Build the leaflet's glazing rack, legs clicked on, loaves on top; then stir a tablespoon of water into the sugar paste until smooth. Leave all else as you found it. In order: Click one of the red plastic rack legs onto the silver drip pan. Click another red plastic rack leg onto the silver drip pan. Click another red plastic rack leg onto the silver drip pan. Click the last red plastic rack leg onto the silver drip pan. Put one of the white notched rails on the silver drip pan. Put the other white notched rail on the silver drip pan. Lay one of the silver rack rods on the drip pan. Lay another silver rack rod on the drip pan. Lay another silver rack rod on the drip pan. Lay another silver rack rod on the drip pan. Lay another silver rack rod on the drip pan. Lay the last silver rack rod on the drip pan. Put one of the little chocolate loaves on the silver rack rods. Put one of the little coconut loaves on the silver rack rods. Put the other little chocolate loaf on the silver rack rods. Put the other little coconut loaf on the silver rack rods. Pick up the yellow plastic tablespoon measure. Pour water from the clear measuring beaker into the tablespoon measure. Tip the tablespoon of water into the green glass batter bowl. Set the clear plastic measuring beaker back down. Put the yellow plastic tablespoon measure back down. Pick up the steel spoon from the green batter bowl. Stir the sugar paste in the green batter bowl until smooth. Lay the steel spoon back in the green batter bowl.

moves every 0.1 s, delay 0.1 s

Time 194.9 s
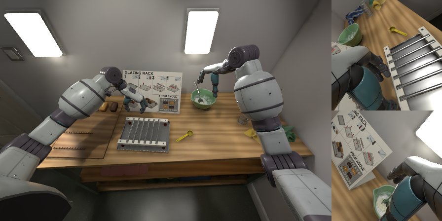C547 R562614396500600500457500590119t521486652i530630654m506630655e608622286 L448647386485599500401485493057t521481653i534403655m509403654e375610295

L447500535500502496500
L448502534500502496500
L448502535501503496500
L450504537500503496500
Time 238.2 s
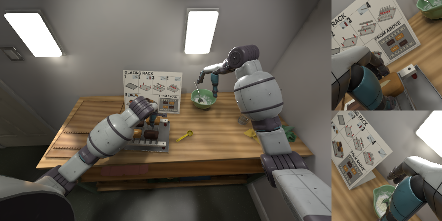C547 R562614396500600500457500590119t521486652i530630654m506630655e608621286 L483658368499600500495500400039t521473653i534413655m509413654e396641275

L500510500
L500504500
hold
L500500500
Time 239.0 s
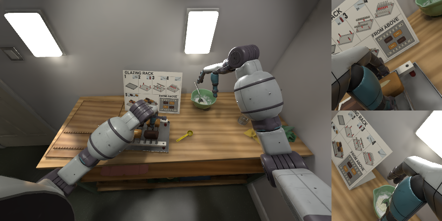C547 R562614396500600500457500590119t521486652i530630654m506630655e608622286 L483661369500600500495500400040t521473653i534413655m509413654e396642273

hold
Lt500501500i500499500m500499500
Lt500501500i500499500m500499500
Lt500503500i500497500m500497500
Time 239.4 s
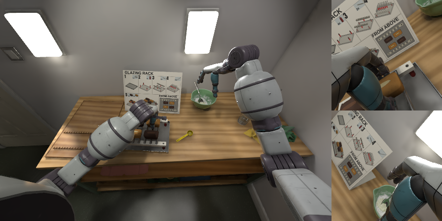C547 R562614396500600500457500590119t521486652i530630654m506630655e608622286 L483661369500600500495500400043t521475653i534411655m509411655e396642273

Lt500507500i500493500m500493500
Lt500505500i500494500
Lt500503500
hold
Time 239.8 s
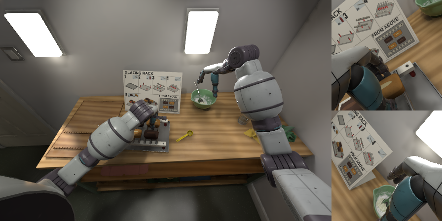C547 R562614396500600500457500590119t521486652i530630654m506630655e608622286 L483661369500600500495500400055t521479653i534404655m509404655e396642273

hold
hold
Lt500499500
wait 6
L500499500
L499492500
L499483501
L500472500
L501468499
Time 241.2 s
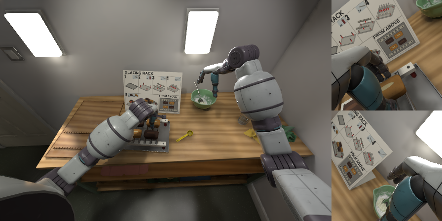C547 R562614396500600500457500590119t521486652i530630654m506630655e608621286 L483656369500600500495500400055t521479653i534404655m509404655e396641276

L501477499
L500491500
hold
hold
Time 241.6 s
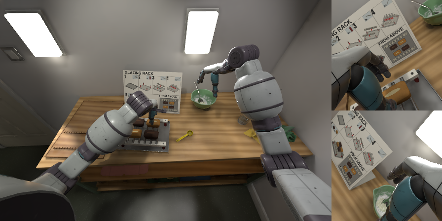C547 R562614397500600500457500590119t521486652i530630654m506630655e608622286 L483648368500600500495500400055t521479653i534404655m509404655e397640279

hold
Lt500504501i498495501m499506497
Lt500514502i495484502m498525484
Lt500525501i493478501m498534465
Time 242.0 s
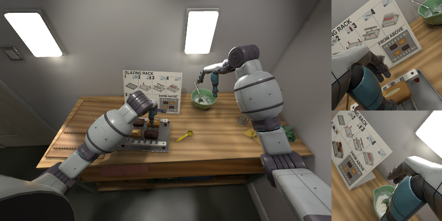C547 R562614396500600500457500590119t521486652i530630654m506630655e608622286 L483648368500600500495500400056t521482654i533401656m509408653e397640279

Lt501526498i493474497m500533450
Lt501521497i493481496m501516458
Li495489497m501506475
Lm501501490
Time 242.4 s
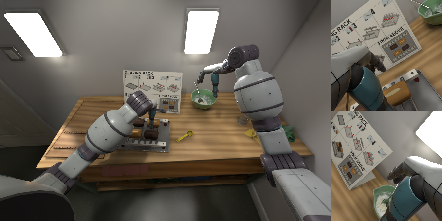C547 R562614396500600500457500590119t521486652i530630654m506630655e608622286 L483648368500600500495500400083t522511653i524371653m508445599e397640279

hold
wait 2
Ri502500500m501500500
Ri503500500m502500500
Ri503500500m503500500
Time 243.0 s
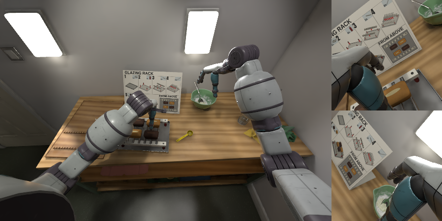C547 R562614396500600500457500590119t521486652i530629654m506630655e608622286 L483648368500600500495500400086t522514652i522370653m509446593e397640279

hold
hold
hold
hold
R512508498500502504500t500501500i500496501m500498500 L507496493502497495500t500494502i500502501
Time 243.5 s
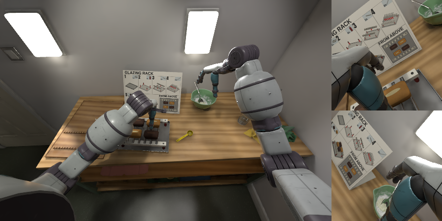C547 R562614396500600500457500590119t521486652i533629654m509630655e608622286 L483648368500600500495500400086t522514652i522370653m509446593e397640279

R526517495500505508500t500505501i500492501m500495500 L514493486503494488500t499490501i499505501
R541527492500509513500t500508501i500490501m500492500 L524494478505492483500t499488501i499508502e509519470
R550530491501511517500t500510501i501490500m500490500 L529495476506490480500t500489500i500509501e514523462
R555532489501512519500t500510501i501490500m500489500 L532505478506488478500t500490500i500510501e520526452
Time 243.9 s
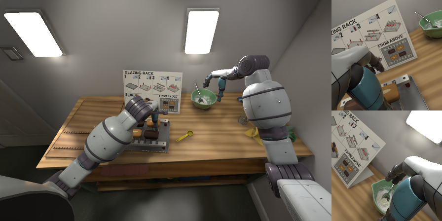C547 R576623394483598501468493594105t522495653i533618655m509622654e612629274 L493646361522597507506506400068t521501653i521379655m509446593e401647268

R556530488500512519500t500510500i500491500m500489500 L531515484505487477500t500489500i500510500
R558525487500512519500t500504500i500496500m500495500 L533522491505486478500t500489500i500510500
R558522487500513520500t500504500i500497500m500495500 L536526495505485479500t500489500i500511500
R561516488501514520500t499500500i500501500m500499500 L541529495505484479500t500489500i500511500
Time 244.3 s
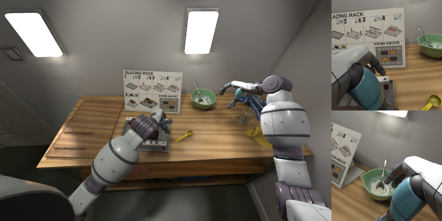C547 R596633390459591505485487598088t522503653i534610655m509613654e615635262 L506651358545587518525507403051t521490653i522390655m509446593e410655252

R561511489501514521500t500509500i500497500m500496500e500510480 L544532492504484480500t500491500i500511500e551518445
R562509488500514521500t500500499i500499500m500499500e500507485 L544534490504486481500t500492500i500511500e533510460
R561509487500513521500t500502500m500498500e501505487 L541534491504489482500t500501500i500502500e513504478
R560513486500513520500 L532531496503493488500t500496499i500505499m500500497e501501496
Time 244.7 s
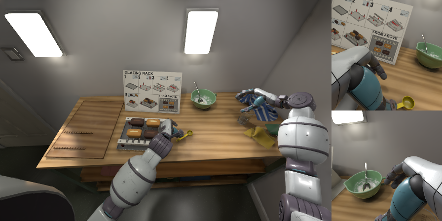C547 R620636386436575517509486599082t521507653i534609655m509610654e615639253 L523663356562571534546502411033t521479653i522404655m509446593e427663232

R558519485500513520500 L522525500502497494500t500501500i500503500m499500500e497499507
R556523484500513520500 L512516503501499498500t500501500i500501500e498499508
R554527484500513520500 L506508503t500498500i500503500m500500501e500500504
R550534486500513519500 L502504501t500499500i500501500
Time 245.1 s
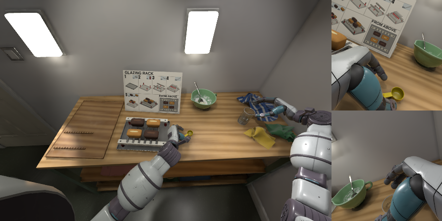C547 R647644379419550532533492594082t521507653i534609655m509609654e617641248 L532672356566564538550500413033t521479653i522406655m508446593e428663233

R542536491500512518500 Li500502500
R521531498500508512500 Lt500495500i500505500m500500498
R501526504499504506500 Lt500499500i500501500m500500501
R492517505499502501500 Li500499500m500500501
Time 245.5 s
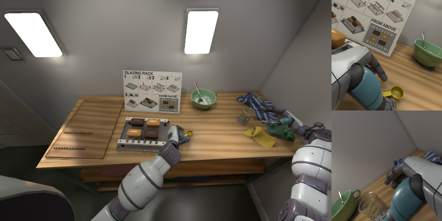C547 R657657378416534542544500590082t521507653i534609655m509609654e615641249 L532672356566564538550500413027t521475653i522410655m509446592e428663233

R493508503 Lt500501500
R497502501
hold
hold
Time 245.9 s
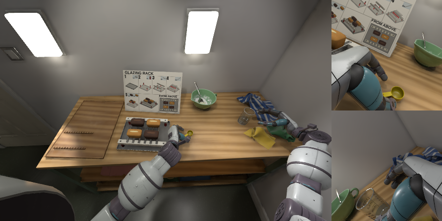C547 R656659378416534543545500589082t521507653i534609655m509609654e613642249 L532672356566564538550500413029t521476653i522407655m509446593e428663233

hold
L500500500
hold
R497502502 L503502502
R491507507 L507506505
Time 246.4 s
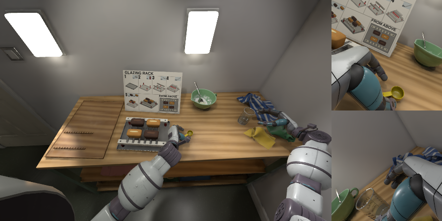C547 R655659379416535543545500589082t521507653i534609655m509609654e613642249 L533673356566564538550500413029t521476653i522407655m509446593e429663233

R485512511 L511509508
R483513511 L512510509e505500512
R483512510 L512510508500501500500e497498520
R482512510 L512511507e497498520
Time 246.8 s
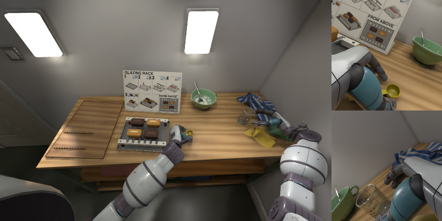C547 R650663382416534542545500589082t521507653i534609655m509609654e610643251 L537676359566564538550500413029t521476653i522407655m509446593e431663236

R481513509 L511510505e503500512
R482511508 L508506503e506501505
R486508506 L505502501e504500502
R490506504 Le501500501
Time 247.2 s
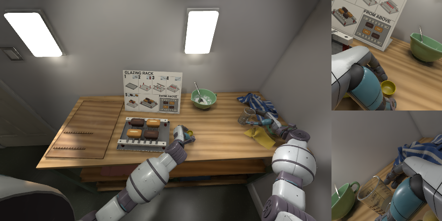C547 R642668386416535542545500589082t521507653i534609655m509609654e606645252 L541679361567564538549500413029t522476653i522407655m509446593e432663241

R494504502
hold
hold
hold
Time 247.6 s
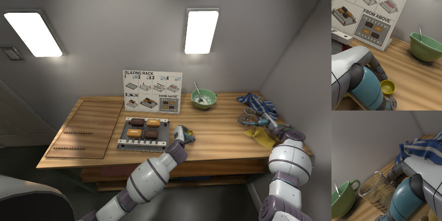C547 R640669387416534542545500589082t521507653i534609655m509609654e604646252 L541679361567564537549500413029t522476653i522407655m509446593e432663241

hold
Lt499501500
hold
L500501500t498501500
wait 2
Lt499497500i500504500
Lt499495500i500505500
Li500505500
Lt499495500i501505500
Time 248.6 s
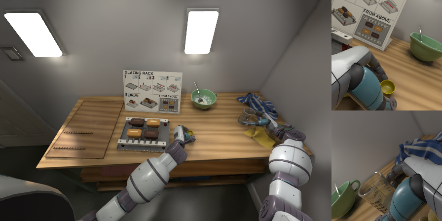C547 R640669387416534542545500589082t521507653i534609655m509609654e604646252 L541680361567564537549500413025t522474653i522411655m509446593e432663241

Lt499496500i501505500
Lt499496500i501505500
Lt498495500i500505500
Lt498495500i500505500
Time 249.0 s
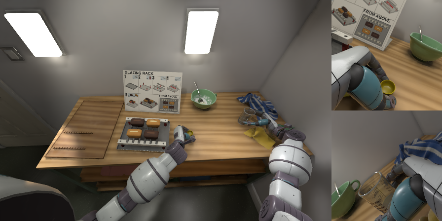C547 R640669387416534542545500589082t521507653i534609655m509609654e604646252 L541680361567564537549500413019t523471654i523416655m509446593e432663241

L500498501t498498500i499500500
L500494501t499496499i501503499m500500499
L501487500t500493498i501507498m500500496
L501479499t501496499i501505499
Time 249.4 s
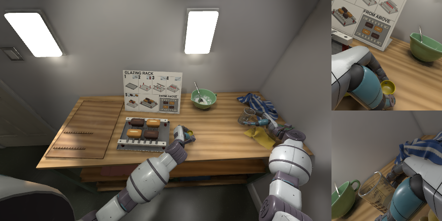C547 R640669387416534542545500589082t521507653i534609655m509609654e604646252 L541678361567564537549500413016t522469654i523418655m509446592e432663241

L500474498i500503499m500500496e500499506
L500473498m500500496e500499508
L500475499t500497499e501499507
L501478500m500500497e502499507
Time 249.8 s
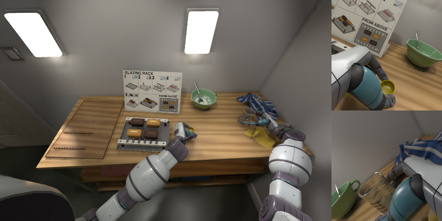C547 R640669387416534542545500589082t521507653i534609655m509609654e604646252 L541669360567564538549500413016t522468653i523418655m509446588e432663243

L501483501e502499506
Le501500503
hold
hold
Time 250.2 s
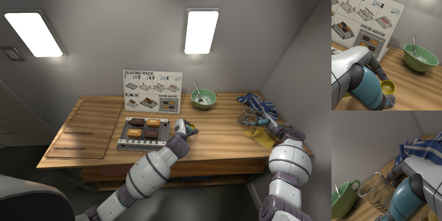C547 R640669387416534542545500589082t521507653i534609655m509609654e604646252 L541662360567564537549500413016t522468653i523418654m509446585e433662246

hold
hold
Ri500499500m500498500
Rt500504500i500496500m500495500
hold
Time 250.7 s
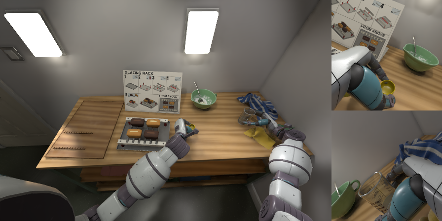C547 R640669387416534542545500589081t521507653i534608655m509608654e604646252 L541662360567564538549500413016t522468653i523418654m509446585e433662245

Rt500504500i500496500m500495500
Rt500504500i500496500m500495500
Ri500496500m500495500
Rt500504500i500495500m500495500
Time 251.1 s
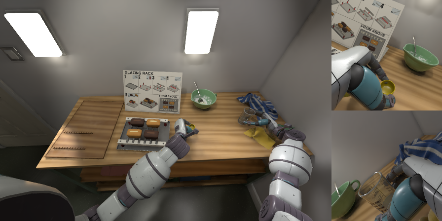C547 R640669387416534542545500589070t521512653i534603655m509602655e604646252 L541662360567564538549500413016t522468653i523418654m509446585e433662245

Rt500504500i500495500m500495500
Rt500504500i500495500m500495500 Lt501497500
Rt500504500i500495500m500501500
Rt500504500i500495500
